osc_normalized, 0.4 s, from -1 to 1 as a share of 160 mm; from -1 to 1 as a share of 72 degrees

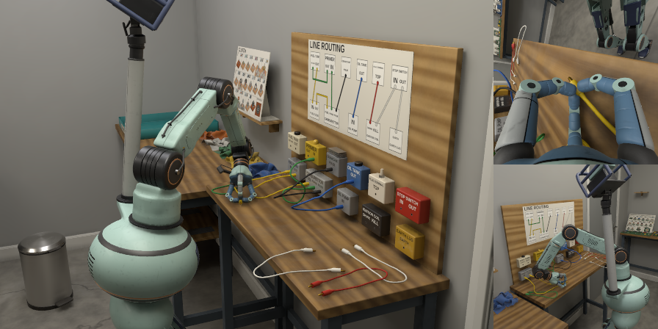R 303 203 13, -30 -75 -59, 22 55 -81, 7, tips 0 -8 129, 12 4 132, -12 4 132. Base. Camera -290 -1508 714, 33 90 -29, 94 -35 -2

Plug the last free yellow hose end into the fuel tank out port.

[0.002, -0.001, 0.107, 0.018, -0.011, 0.000, 1.00, 0.000, 0.000, 0.000, -0.001, 0.008, -0.007, 0.000, 0.000, 0.000, 0.000, 0.000, 0.000]
